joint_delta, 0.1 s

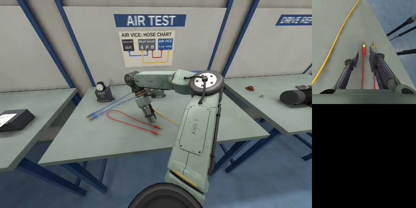R joints 21 114 -103 94 -60 111 165, 638 112 61, -30 -49 -82, -95 18 24, 30. Torso joints 593. Base. Head 11 40. Camera 239 17 512, 75 15 -64, 20 -98 0

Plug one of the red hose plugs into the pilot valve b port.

R509491491523491482509500 B500500500 E501500
